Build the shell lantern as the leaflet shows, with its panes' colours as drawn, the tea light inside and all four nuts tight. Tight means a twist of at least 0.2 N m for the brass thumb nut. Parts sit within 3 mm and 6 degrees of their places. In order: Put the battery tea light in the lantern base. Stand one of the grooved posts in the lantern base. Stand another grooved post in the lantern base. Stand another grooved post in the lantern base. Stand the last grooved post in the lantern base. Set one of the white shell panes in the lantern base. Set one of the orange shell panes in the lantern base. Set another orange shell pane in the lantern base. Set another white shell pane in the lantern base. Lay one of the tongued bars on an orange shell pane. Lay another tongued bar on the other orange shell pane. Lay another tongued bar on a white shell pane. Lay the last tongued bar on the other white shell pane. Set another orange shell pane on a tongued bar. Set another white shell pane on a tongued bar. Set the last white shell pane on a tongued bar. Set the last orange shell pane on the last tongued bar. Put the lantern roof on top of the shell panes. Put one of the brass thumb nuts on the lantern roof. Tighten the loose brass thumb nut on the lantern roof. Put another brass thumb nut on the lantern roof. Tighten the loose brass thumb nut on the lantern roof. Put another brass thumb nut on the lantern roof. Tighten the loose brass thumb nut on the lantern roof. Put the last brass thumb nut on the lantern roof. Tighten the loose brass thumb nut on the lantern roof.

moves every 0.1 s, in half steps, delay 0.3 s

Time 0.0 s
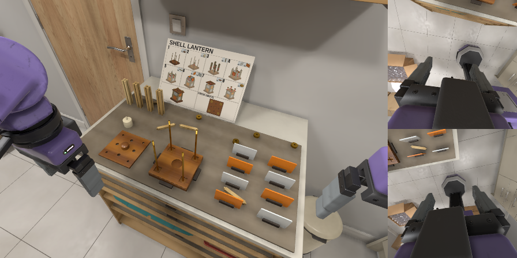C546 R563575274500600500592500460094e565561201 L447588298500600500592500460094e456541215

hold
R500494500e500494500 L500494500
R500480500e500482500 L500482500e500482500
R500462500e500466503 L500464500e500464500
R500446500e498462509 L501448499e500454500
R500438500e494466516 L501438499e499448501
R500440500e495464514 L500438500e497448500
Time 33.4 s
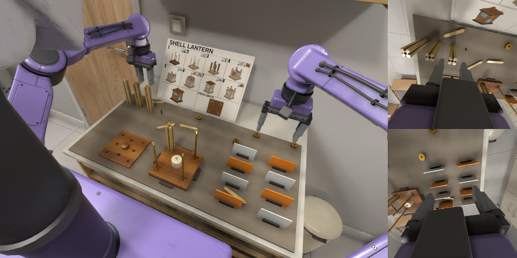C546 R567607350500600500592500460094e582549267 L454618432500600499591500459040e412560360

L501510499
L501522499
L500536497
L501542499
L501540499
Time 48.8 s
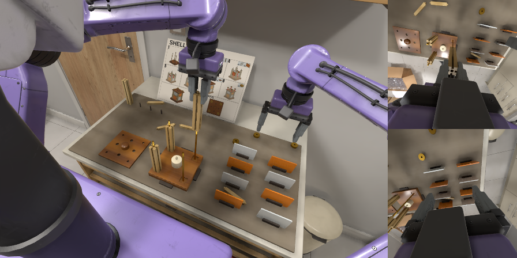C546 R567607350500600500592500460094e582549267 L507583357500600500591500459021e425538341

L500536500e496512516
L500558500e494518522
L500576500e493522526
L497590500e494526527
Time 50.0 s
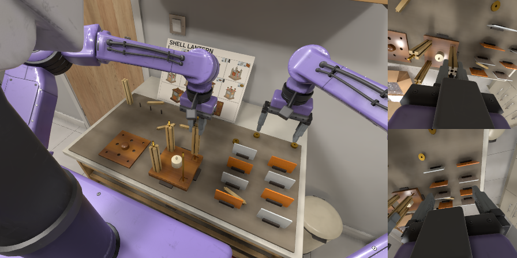C546 R567607350500600500592500460094e582549267 L507615357500600500591500459021e424548351

L500506500
hold
L500500500
hold
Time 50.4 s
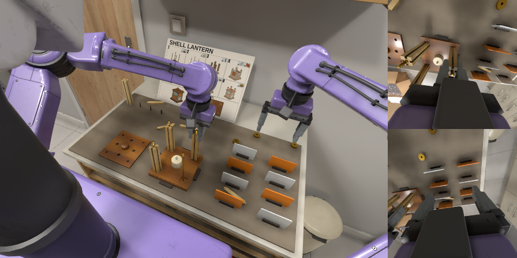C546 R567607350500600500592500460094e582549267 L507622357500600500591500459021e425549352

hold
L503506500
L504514498
L503514500
L501508499
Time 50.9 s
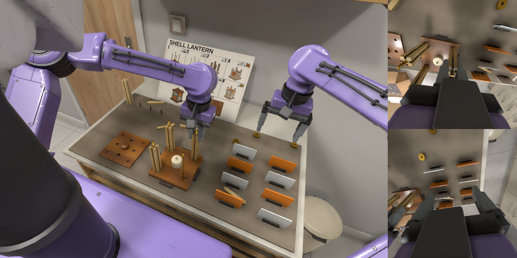C546 R567607350500600500592500460094e582549268 L507622357500600500591500459021e425549352

hold
hold
L501500499500500500519
hold
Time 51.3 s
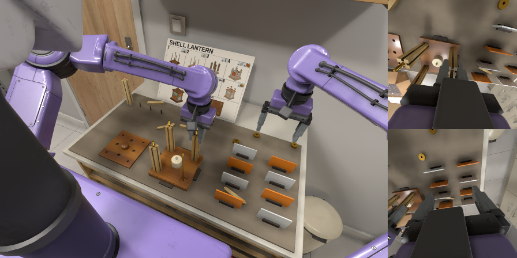C546 R567607350500600500592500460094e582549268 L507624357500600500591500459021e426550353

hold
hold
L500496500
L500480500
L500458500
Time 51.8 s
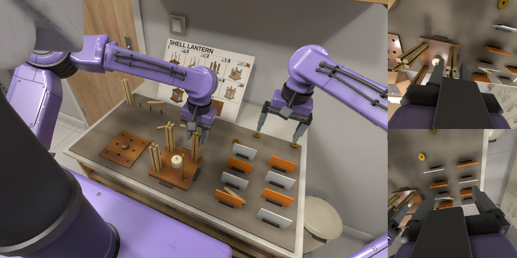C546 R567607350500600500592500460094e582549268 L508624357500600500591500459040e426550353

L499428501e489480485
L494410503e486476482
L481422521e477482490
L464450540e466492499
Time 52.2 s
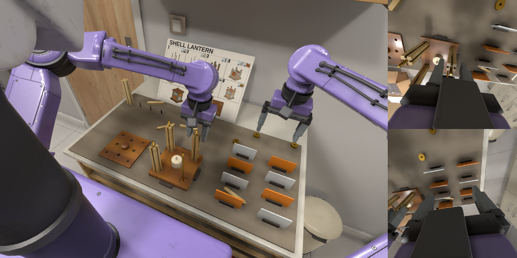C546 R567607350500600500592500460094e582549267 L508619357500600500591500459040e426549352

L442478566e450508511
L423494584e437518516
L412504593e430524517
L410508593e431526516
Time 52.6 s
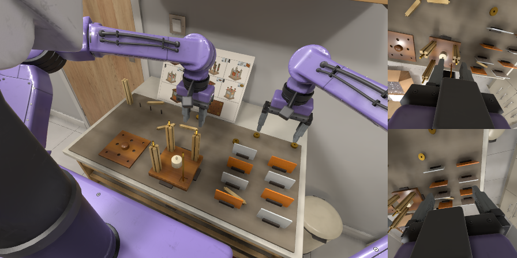C546 R567607350500600500592500460094e582549268 L504606362500600500591500459040e422545350

L411510595e438530514
L413510596e444532511
L411512598e450532511
L411514598e455532511
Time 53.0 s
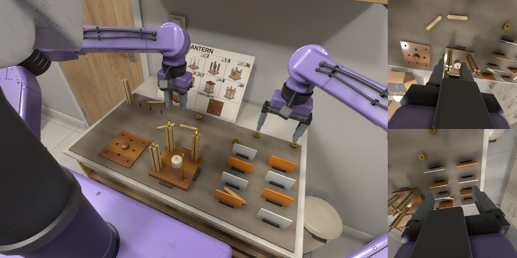C546 R567607350500600500592500460094e582549267 L488607379500600500591499459040e410549353

L410514596e459532509
L407516596e466532507
L407516596e472532507
L407516596e481532509
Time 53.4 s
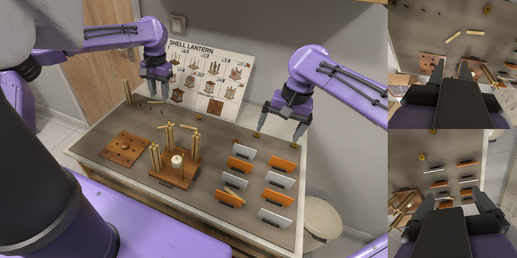C546 R567607350500600500592500460094e582549267 L472609397500600499591500459040e400555355

L410514596e491530513
L411514598
L413514599
L414514598
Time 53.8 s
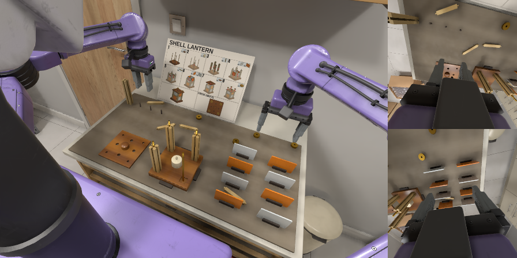C546 R567607350500600500592500460094e582549267 L454612415500600499591500459040e394562357

L417512595
L419512589
L438514568
L461516546
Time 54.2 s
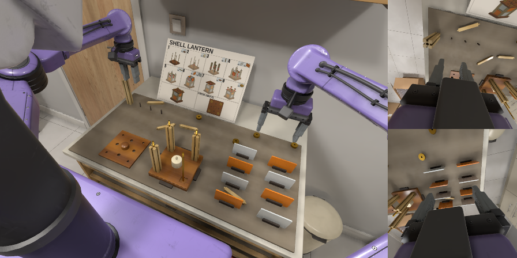C546 R567607350500600500592500460094e582549267 L438615432500600499591499459040e396567360

L484512523
hold
hold
hold
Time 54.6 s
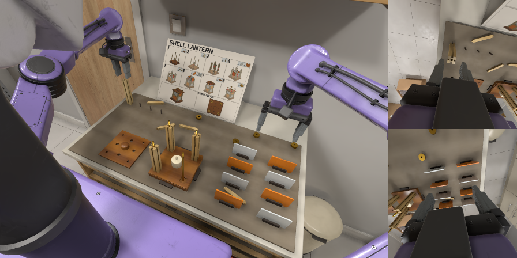C546 R567607350500600500592500460094e582549267 L427618444500600499591499459040e405572364

hold
L501512499500502500500
L501524499
L501536499e485516502
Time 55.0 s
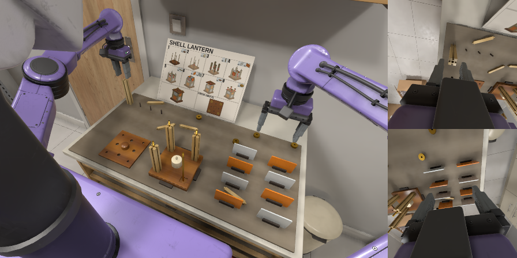C546 R567607350500600500592500460094e582549267 L427618445500600500591500459040e407573364

L501542499
L500540497
L500530497
L501516499
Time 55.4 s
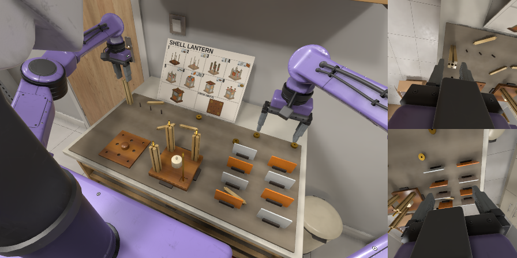C546 R567607350500600500592500460094e582549267 L427623444500600500591500458040e405574364

hold
hold
L500500500500500500460
hold
